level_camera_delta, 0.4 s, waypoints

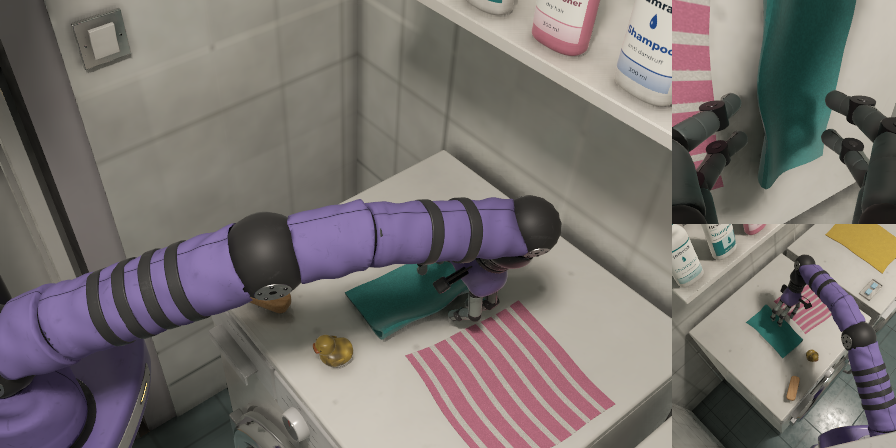R 158 878 744, -29 88 37, -54 -47 70, 67, tips 18 -42 147, 18 41 147, -18 41 147, -18 -41 147. Camera 941, -1 71 71, 100 2 0

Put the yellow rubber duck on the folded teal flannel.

R455466469484514492504t500498500i500503500m500503500r500497500
